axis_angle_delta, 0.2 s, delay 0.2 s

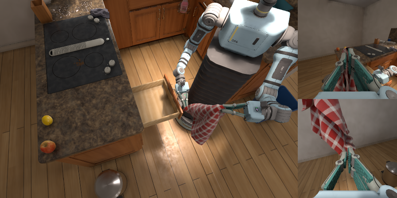R 443 -140 1023, 80 57 -21, 54 -82 -16, 3. L 524 17 1302, 34 -94 -7, -94 -34 0, 3. Camera 923 -159 1970, -39 -20 -90, -45 89 0

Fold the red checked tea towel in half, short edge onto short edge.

right position: -1.4 3.1 -1.1; rotation: 0.43 -0.40 0.81 1.9; gripper: 0.6
left position: 0.0 0.1 0.0; rotation: -0.88 -0.47 0.03 0.1; gripper: 0.0
